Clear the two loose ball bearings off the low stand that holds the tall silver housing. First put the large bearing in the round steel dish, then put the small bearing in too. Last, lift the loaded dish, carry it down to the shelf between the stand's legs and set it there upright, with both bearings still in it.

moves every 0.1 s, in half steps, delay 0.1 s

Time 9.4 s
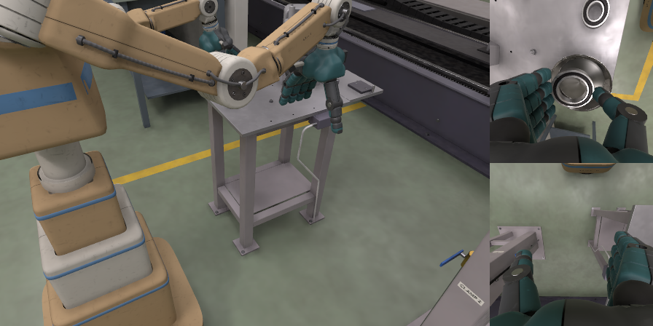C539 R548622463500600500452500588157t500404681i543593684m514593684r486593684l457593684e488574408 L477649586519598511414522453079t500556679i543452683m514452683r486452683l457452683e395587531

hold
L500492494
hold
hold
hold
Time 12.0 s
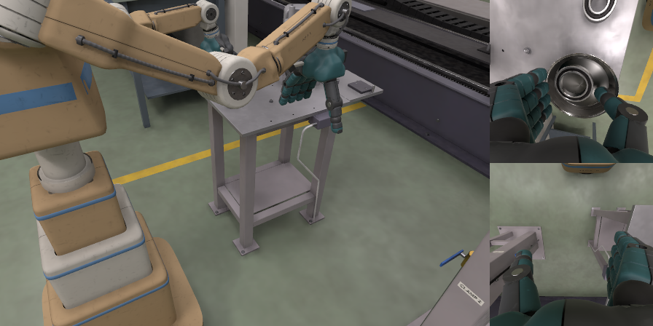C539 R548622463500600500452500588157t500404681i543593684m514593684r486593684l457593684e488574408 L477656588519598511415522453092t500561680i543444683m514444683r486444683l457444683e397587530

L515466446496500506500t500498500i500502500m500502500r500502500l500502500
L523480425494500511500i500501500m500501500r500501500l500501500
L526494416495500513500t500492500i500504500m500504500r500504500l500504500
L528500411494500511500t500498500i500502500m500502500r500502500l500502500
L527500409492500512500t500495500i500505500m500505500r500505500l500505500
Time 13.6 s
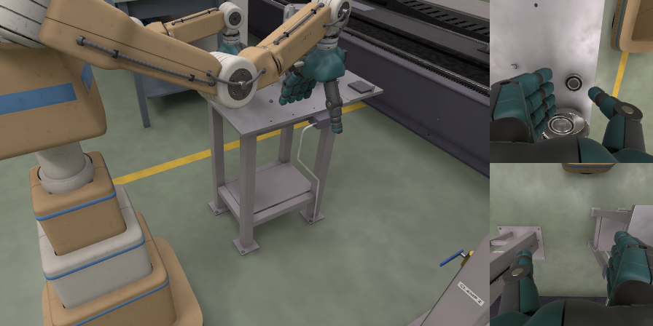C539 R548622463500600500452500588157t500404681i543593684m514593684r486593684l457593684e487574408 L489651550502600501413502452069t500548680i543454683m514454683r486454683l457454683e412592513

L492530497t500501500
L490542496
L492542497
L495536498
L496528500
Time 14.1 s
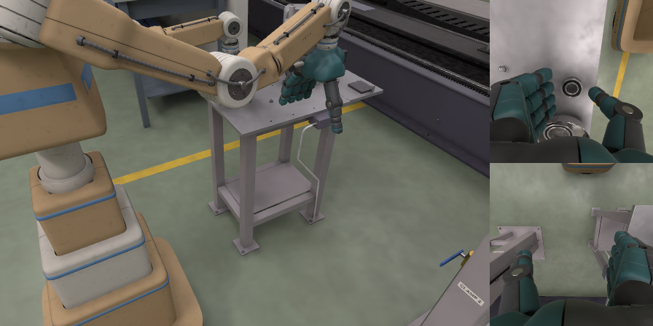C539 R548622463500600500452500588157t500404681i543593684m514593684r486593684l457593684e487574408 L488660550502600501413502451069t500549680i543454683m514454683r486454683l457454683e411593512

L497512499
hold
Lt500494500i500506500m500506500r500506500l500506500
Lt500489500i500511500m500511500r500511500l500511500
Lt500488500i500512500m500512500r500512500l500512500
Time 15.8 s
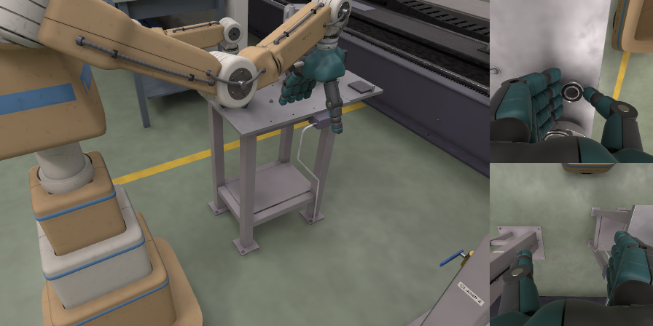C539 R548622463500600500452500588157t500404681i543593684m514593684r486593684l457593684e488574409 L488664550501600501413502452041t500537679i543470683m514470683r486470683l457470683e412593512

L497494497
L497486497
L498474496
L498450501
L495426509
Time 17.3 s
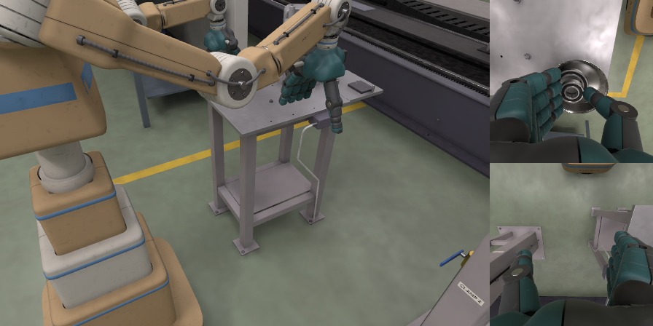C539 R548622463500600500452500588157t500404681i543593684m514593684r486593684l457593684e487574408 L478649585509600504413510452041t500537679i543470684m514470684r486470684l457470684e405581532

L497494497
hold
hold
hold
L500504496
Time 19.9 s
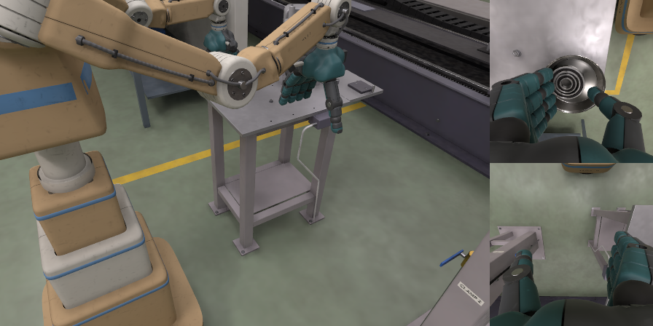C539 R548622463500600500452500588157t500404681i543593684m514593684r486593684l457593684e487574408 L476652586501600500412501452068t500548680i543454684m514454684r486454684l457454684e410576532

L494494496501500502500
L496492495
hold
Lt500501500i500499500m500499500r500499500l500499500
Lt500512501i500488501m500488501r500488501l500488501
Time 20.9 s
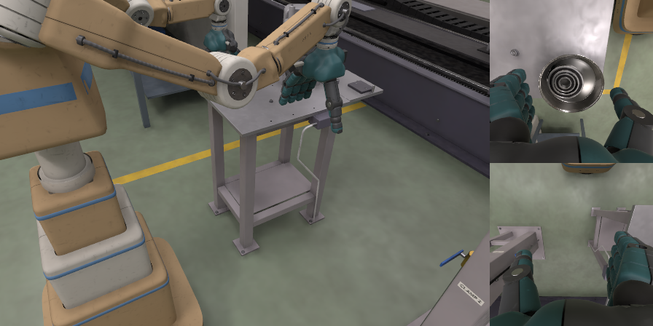C539 R548622463500600500452500588157t500404681i543593684m514593684r486593684l457593684e487574408 L475652586500600500412500452156t500600674i543398676m514398676r486398676l457398676e411575532

Lt500517489
hold
L496496495t500502500i500501500m500501500r500501500l500501500
L495502493500506500500i500499499m500499499r500499499l500499499
L495510493501512497500t500494505i500501501m500501501r500501501l500501501
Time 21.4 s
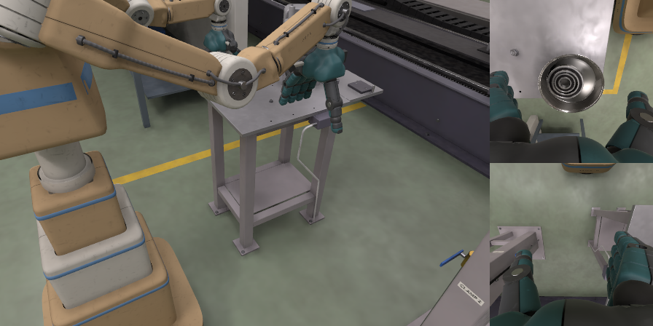C539 R548622463500600500452500588157t500404681i543593684m514593684r486593684l457593684e487574408 L475652586500600500412500452156t500621663i543381667m514381667r486381667l457381667e411575532

L495518493501518497500i500504502m500504502r500504502l500504502
L492524492501522497500t500490507i500511506m500511506r500511506l500511506
L496520491501520497500t500489508i500511507m500511507r500511507l500511507
L494514492502516499500t500491507i500511507m500511507r500511507l500511507
L498502494t500498502
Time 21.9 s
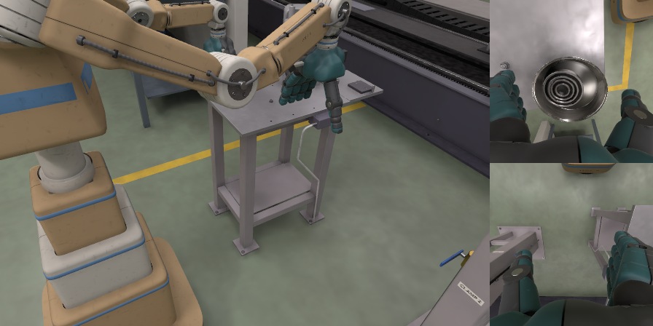C539 R548622463500600500452500588157t500404681i543593684m514593684r486593684l457593684e487574408 L475659585501600500405501469156t500611670i543390673m514390673r486390673l457390673e411576531

Lt500498501i500505503m500505503r500505503l500505503
Lt500501499i500501500m500501500r500501500l500501500
L495494493t500495503i500502501m500502501r500502501l500502501
Lt500498502i500503503m500503503r500503503l500503503
Lt500492505i500509506m500509506r500509506l500509506
Lt500492506i500510507m500510507r500510507l500510507
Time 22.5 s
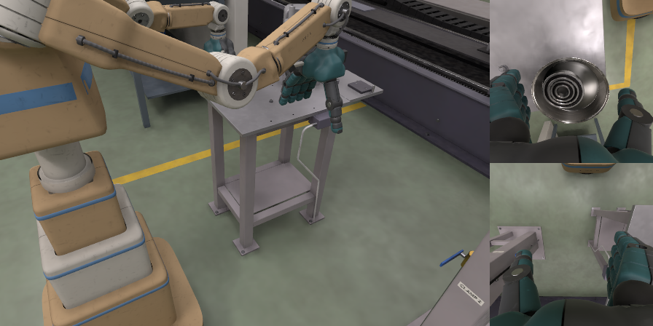C539 R548622463500600500452500588157t500404681i543593684m514593684r486593684l457593684e487574408 L475660585501600500404501471156t500607673i543396677m514396677r486396677l457396677e411577531

Lt500491506i500512505m500512505r500512505l500512505
Lt500490504i500512502m500512502r500512502l500512502
Lt500487503i500512501m500512501r500512501l500512501
Lt500487502i500512500m500512500r500512500l500512500
Lt500488500i500512500m500508500r500499500l500512500
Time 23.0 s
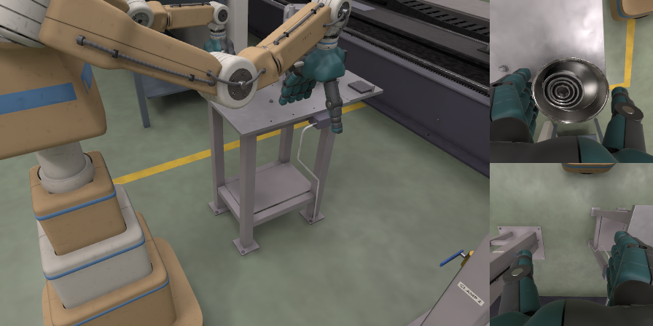C539 R548622463500600500452500588157t500404681i543593684m514593684r486593684l457593684e487574408 L475660585501600500404501471156t500595680i543414684m514414684r486414684l457414684e411577531

Lt500489500i500510500m500497500l500510500
Lt500493503i500502501m500502501r500502501l500502501
L493492494t500484506i500506502m500507502r500507502l500506502
Lt500476508i500511503m500512503r500512503l500511503
hold
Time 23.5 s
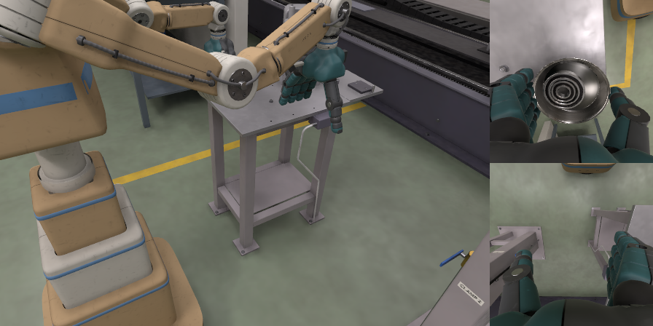C539 R548622463500600500452500588157t500404681i543593684m514593684r486593684l457593684e487574408 L475660585501600500404502471145t500588680i543417683m514417683r486417683l457418683e411577531

Lt500475505i500512502m500513502r500513502l500512502
hold
hold
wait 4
L496490495
L496486495
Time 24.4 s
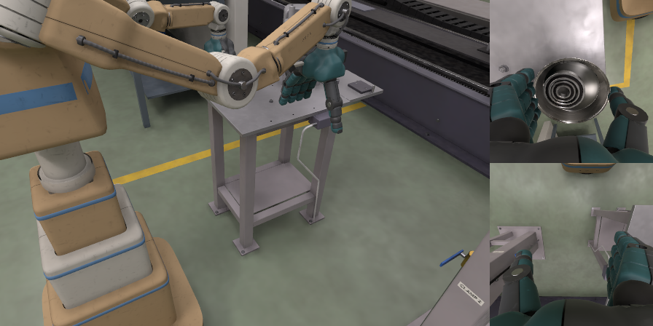C539 R548622463500600500452500588157t500404681i543593684m514593684r486593684l457593684e487574408 L475660585501600500404501471143t500587681i543419684m514419684r486419684l457419684e412576531

L496476495
L496468495
L498464496
L498466494
L498474496
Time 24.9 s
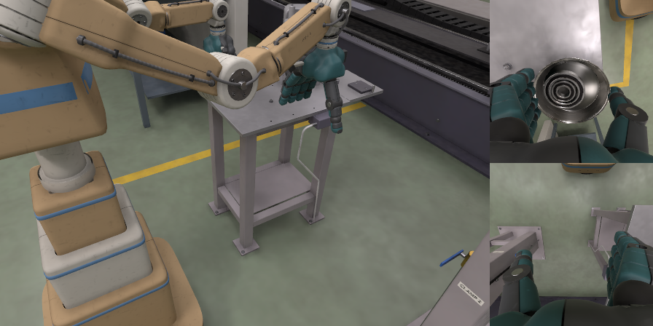C539 R548622463500600500452500588157t500404681i543593684m514593684r486593684l457593684e487575408 L474656585501600500404501471142t500587681i543419684m514419684r486419684l457419684e409578531

hold
hold
hold
L494490490499502498500
L486490482
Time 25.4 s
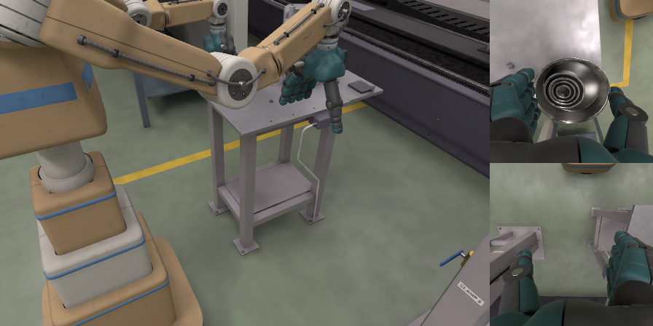C539 R548622463500600500452500588157t500404681i543593684m514593684r486593684l457593684e487574408 L475654585501600500404501471142t500587681i543419684m514419684r486419684l457419684e409578532

L475492471502504499500
L465494463502508499500
L454496447500510500500
L446494438498512501500
L441492431498514501500
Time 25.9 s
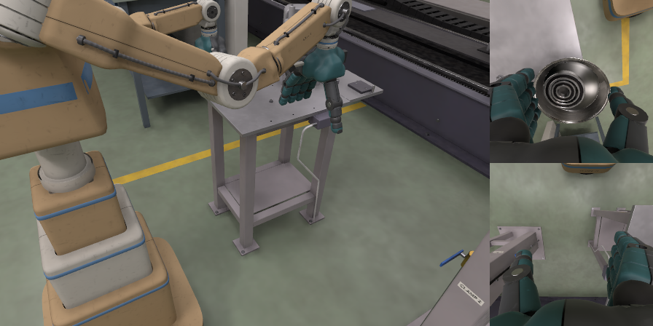C539 R548622463500600500452500588157t500404681i543593684m514593684r486593684l457593684e487574408 L468654577502600501403502476142t500587681i543419684m514419684r486419684l457419684e397589529

L439492432498514501500
L439494430498514501500
L439494430498514501500
L440494429498514501500
L442496429496514502500
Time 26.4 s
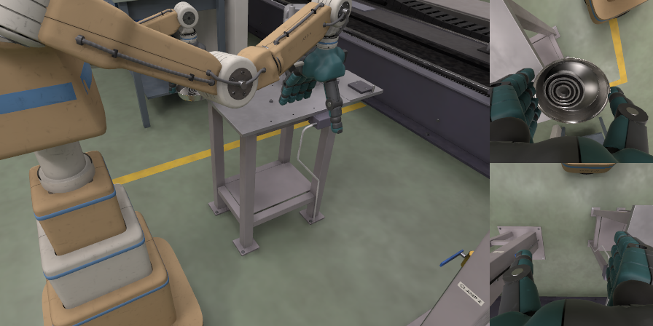C539 R548622463500600500452500588157t500404681i543593684m514593684r486593684l457593684e488574408 L449654557503600501400503491142t500587681i543419684m514419684r486419684l457419684e376602521

L449504428497514503500
L457512427499514503500
L478526425498510501500
L496538428
L510540442
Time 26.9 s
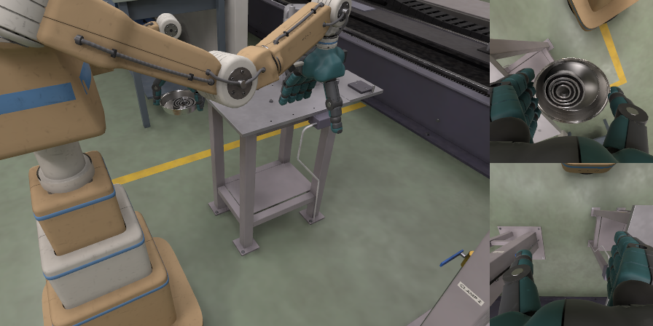C539 R548622463500600500452500588157t500404681i543593684m514593684r486593684l457593684e488574408 L439659538502600500400502502142t500587681i543419684m514419684r486419684l457419684e363611506

L515532457
L510520472
L507508484
L501498493
hold
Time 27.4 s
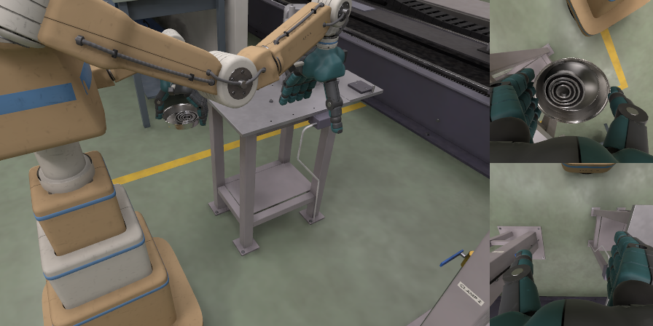C539 R548622463500600500452500588157t500404681i543593684m514593684r486593684l457593684e488574409 L442667530502600500400502502142t500587681i543419684m514419684r486419684l457419684e367615493

hold
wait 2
R498500496 L498494496
R498508496e506498504 L498500496e509506505
R498514496e506506504 L499508498e509516507
R498520496e506514504 L499514498e509522507
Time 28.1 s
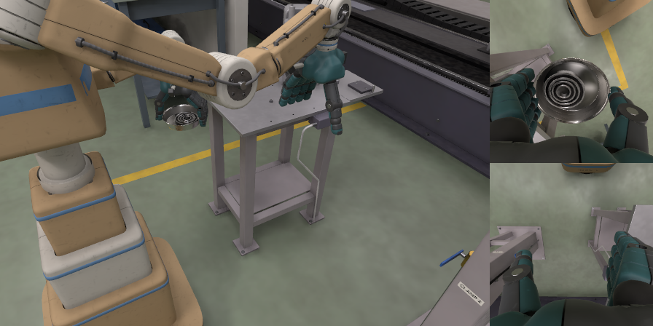C539 R548623463500600500452500588157t500404681i543593684m514593684r486593684l457593684e488575409 L442668529502600500400502502142t500587681i543419684m514419684r486419684l457419684e367616493

R499524498e506520504 L499518498e509528507
R497530497e506526504 L499526498e508534508
R497538497e506532504 L499532498e509538507
R498542496e504534505 L499538498e509540505
R498548496e504538505 L499544498e508542503
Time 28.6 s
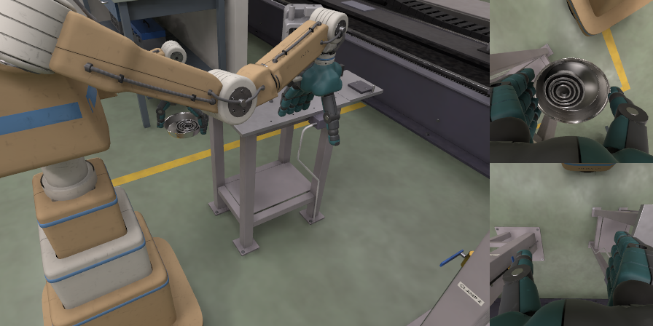C539 R548633463500600500452500588157t500404681i543593684m514593684r486593684l457593684e488584409 L442678529502600500400502502142t500587681i543419684m514419684r486419684l457419684e367624493

R498548496e504538505 L498544496e508542503
R497542497e506536504 L498536496e507540506
R497538497e506534504 L499532498e507538506
R498534496e506532504 L497528499e508538508
R498534496e509532505 L499530498e508538508
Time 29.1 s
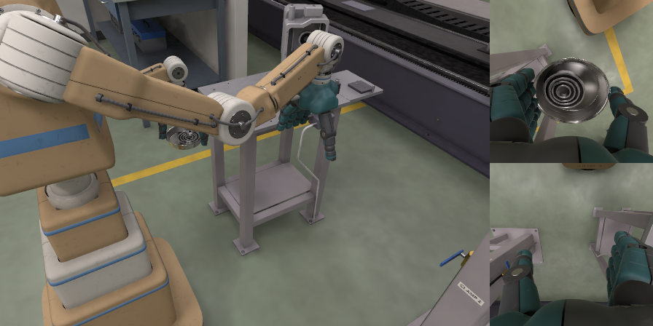C539 R548646463500600500452500588157t500404681i543593684m514593684r486593684l457593684e488597409 L442691529502600500400502502142t500587681i543419684m514419684r486419684l457419684e367636493

R498536496e507534506 L499532498e509538507
R498538496e506534504 L499532498500500500500e509538507
R498534496e509534505 L499528498e508538508
R497536497e509536505 L498532496e507540506
R497538497e507536506 L498534496e507540506
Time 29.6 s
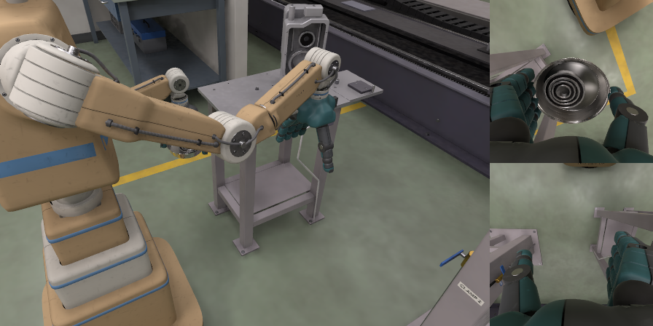C539 R548656463500600500452500588157t500404681i543593684m514593684r486593684l457593684e488609408 L442700529501600500400501502142t500587681i543419684m514419684r486419684l457419684e367647494

R498538496e509536505 L499532498e507540506
R499534498e509536505 L499530498e508540508
R499538498e509538505 L497534499e506540508
R497540497e509538505 L499534498e508540508
R497538497e508538503 L499532498e508540508
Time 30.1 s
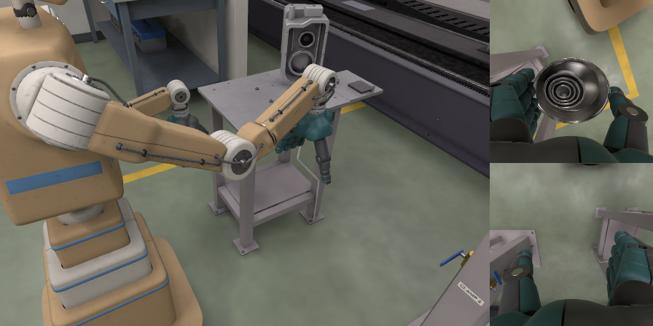C539 R548668463500600500452500588157t500404681i543593684m514593684r486593684l457593684e489622409 L441713529501600500400501502142t500587681i543419684m514419684r486419684l457419684e366658494

R498538496e509538505 L499532498e508540508
R498536496e509536505 L499532498e508540508
R499534498e509536505 L499530498e508538508
R499536498e509536505 L499530498e506538508
R497536497e509538505 L499532498e506540508
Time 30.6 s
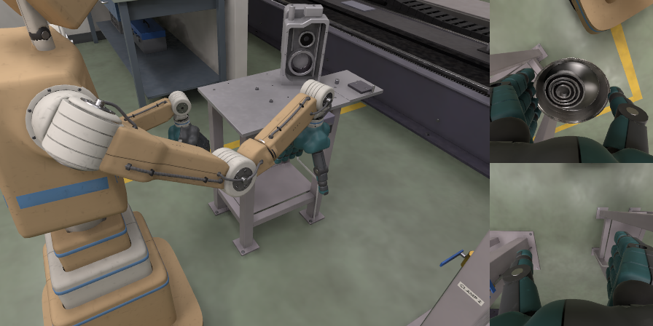C539 R548679463500600500452500588157t500404681i543593684m514593684r486593684l457593684e489635409 L441724529501600500400501502142t500587681i543419684m514419684r486419684l457419684e366669495

R497536497e509540505 L499530498500500500500e508540508
R498536496e509538505 L499530498e506540508
R498540496501500502500e509540505 L499532498e506540508
R497544497499500503500e509540505 L499532498e506540508
R497552497499500503500e507542506 L499532498e506540508
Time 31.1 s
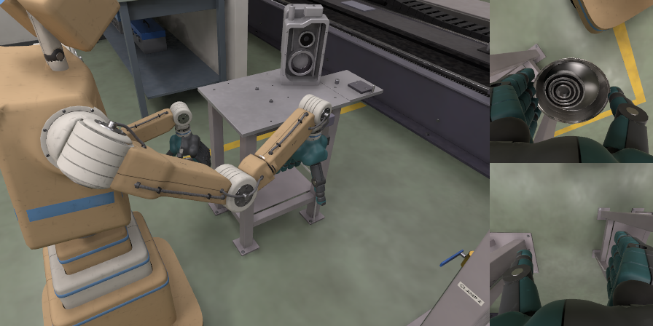C539 R548691462499600500452500588157t500404681i543593684m514593684r486593684l457593684e490648409 L441735529501600499400501502142t500587681i543419684m514419684r486419684l457419684e366681495

R495558498499500503500e504544505 L499534498e506540508
R494558496497500503500e506544504 L499532498e506540508
R494556496497500503500e506544504 L500528500e506540510
R493562494498500505500e506546504 L500532500e506540508
R493562494e505548502 L499534498e506540508
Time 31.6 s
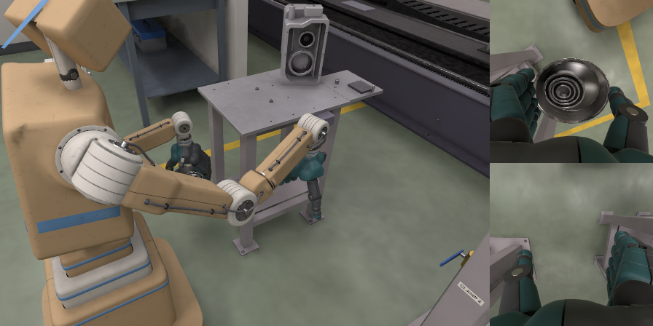C539 R547707462496600497452500588157t500404681i543593684m514593684r486593684l457593684e491661409 L441746529501600499400501502142t500587681i543419684m514419684r486419684l457419684e365692497

R493562494499500503500e505548502 L499532498e506540508
R493562494498500505500e506546504 L499530498e504540509
R493564494498500505500e506546504 L499532498e504540509
R493564494498500505500e504548505 L500534500e504540509
R491566495498500505500e504550505 L500532500e505540511
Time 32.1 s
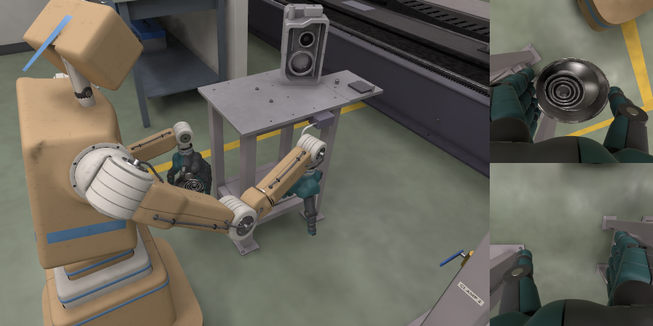C539 R545726461491600495452500588157t500404681i543593684m514593684r486593684l457593684e491676409 L441757529501600499400501502142t500587681i543419684m514419684r486419684l457419684e365703498

R491562495497500503500e504550505 L500530500e505540511
R491554495499500503500e506548504 L502524499e505540513
R493544494499500503500e508546503 L501518497e504538514
R496532495499500503500e508532503 L499512498e505528511
R497520497499500503500e506514504 L500506500e505516507
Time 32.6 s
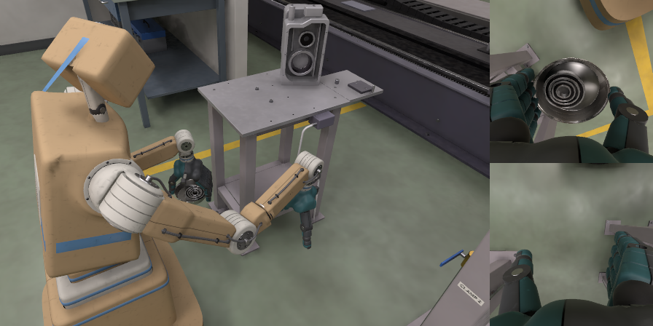C539 R543742460488599493452500588157t500404681i543593684m514593684r486593684l457593684e492691409 L442766529501600499400501502142t500587681i543419684m514419684r486419684l457419684e365714500

R497510497e504502505 L501498502501500497500
R497504497
hold
hold
hold
R499504498 L498498496
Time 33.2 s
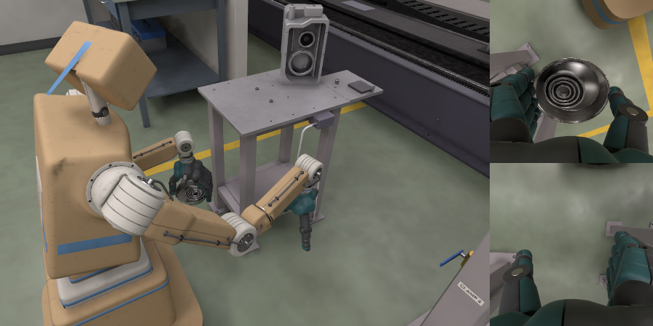C539 R543744460487599493452500588157t500404681i543593684m514593684r486593684l457593684e492694409 L442767529502600500400502502142t500587681i543419684m514419684r486419684l457419684e364716501

R497520497e505518502 L497512497500500500500e508518503
R497538497e505542502 L497530497e506534508
R494560496499500503500e505554502 L497544499499500503500e506544508
R491574495498500505500e503552503 L499544498500500500500e505542507
R488578492496500506500e503552503 L499538498e503540507
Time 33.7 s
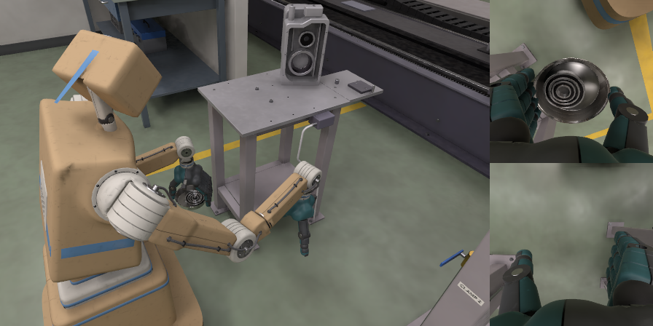C539 R542753460486599492452500588157t500404681i543593684m514593684r486593684l457593684e492702409 L441775529501600499400501502142t500587681i543419684m514419684r486419684l457419684e364722501

R485574491496500506500e503552503 L500532500e502540510
R488560492498500505500e505550502 L503524501e504538516
R491534495e507542501 L504510500501500497500e506532519
hold
R499496498500500500500 L501490502
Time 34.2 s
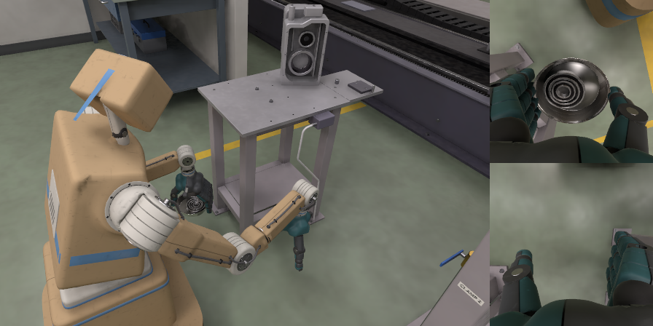C539 R539771458481598489452500588157t500404681i543593684m514593684r486593684l457593684e492717409 L442784529501600500400501502142t500587681i543419684m514419684r486419684l457419684e363732503

R499496498
hold
hold
L507494501
L516492507
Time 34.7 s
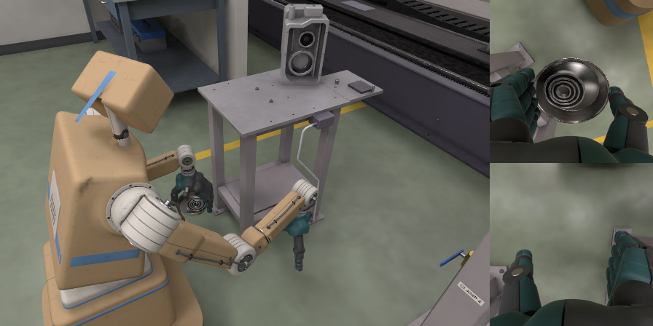C539 R539771458481598489452500588157t500404681i543593684m514593684r486593684l457593684e492717409 L442784529502600500400502502142t500587681i543419684m514419684r486419684l457419684e363732504

L532492515
L547494524
L564494534
L578496541
L584496545
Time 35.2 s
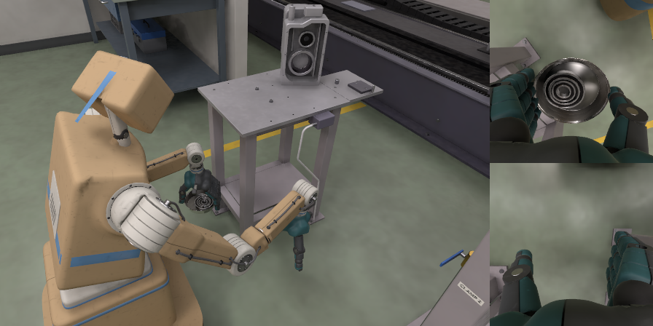C539 R539771458481598489452500588157t500404681i543593684m514593684r486593684l457593684e492717409 L450784534501600500400501502142t500587681i543419684m514419684r486419684l457419684e374733510

L580496547
R499496498 L580494547
L579494545
L580492543
L581492544
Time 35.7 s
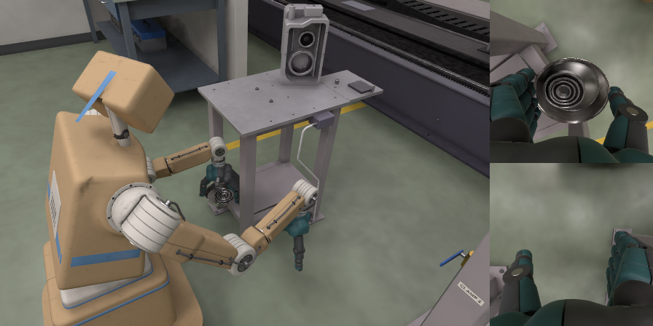C539 R539771458481598489452500588157t500404681i543593684m514593684r486593684l457593684e492717409 L475786548501600499400501502142t500587681i543419684m514419684r486419684l457419684e397729519

L581490544
L581488544
L583488544
L578490541
L567492537
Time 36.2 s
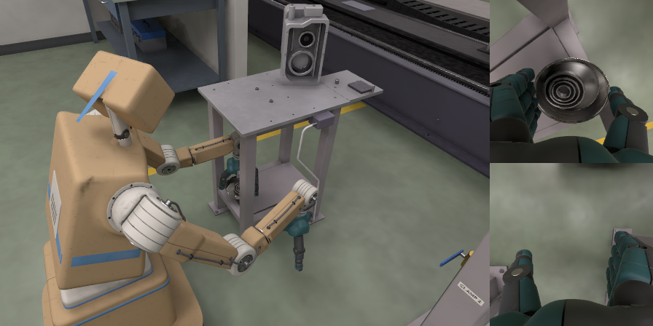C539 R539771458481598489452500588157t500404681i543593684m514593684r486593684l457593684e492718409 L497786560501600499400501502142t500587681i543419684m514419684r486419684l457419684e421718526

L553492530
L539498521
L528504515
L516512507
L508514503
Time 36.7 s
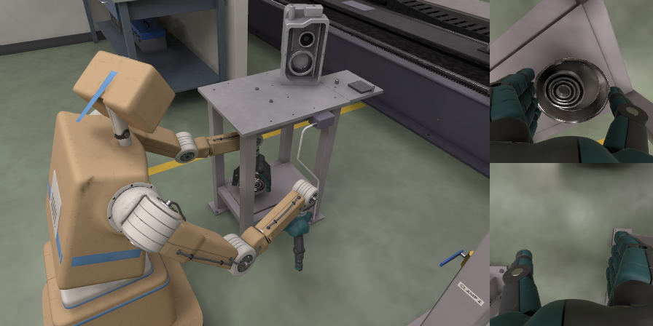C539 R539771458481598489452500588157t500404681i543593684m514593684r486593684l457593684e492718409 L511788568501600499400501502142t500587681i543419684m514419684r486419684l457419684e439705529

L500514500
L497508497
L496500495
L497498497t500482504i500508502m500509502r500509502l500508502
Lt500494502i500503501m500503501r500503501l500503501
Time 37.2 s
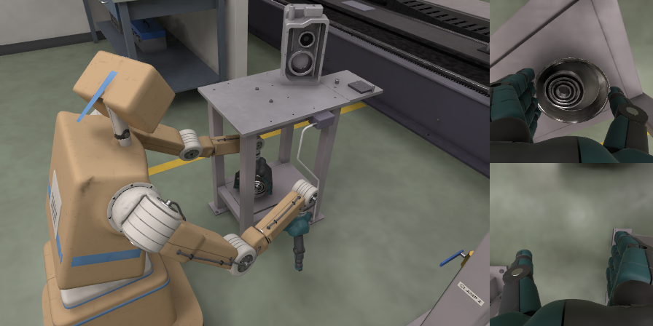C539 R539771458481598489452500588157t500404681i543593684m514593684r486593684l457593684e492718409 L513793568502600500400502502142t500587681i543419684m514419684r486419684l457419684e442702528

L494496496t500501500i500499500m500499500r500499500l500499500
Li500498500m500498500r500498500l500498500
Lt500501501i500498500m500498500r500498500l500498500
Lt500501501i500498500m500498500r500498500l500498500
L495496498500500500500t500505501i500494500m500497501r500497501l500494500
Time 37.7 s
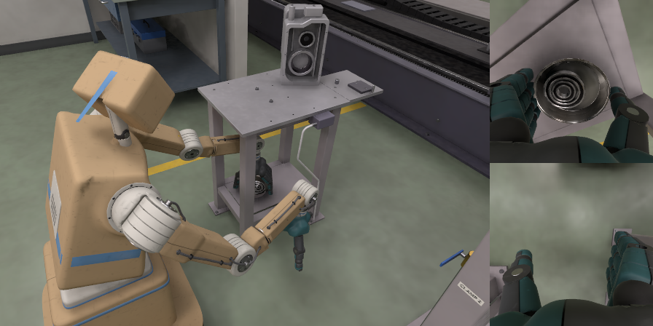C539 R539771458481598489452500588157t500404681i543593684m514593684r486593684l457593684e492717409 L513793568502600500400502502148t500590680i543417683m514417683r486417683l457417683e443702528

Lt500509498i500493500m500492500r500491500l500493500
L496492495t500513495i500489498m500489498r500486497l500489498
Li500489497m500489497l500489497
Lt500505498
Lt500501500r500497499
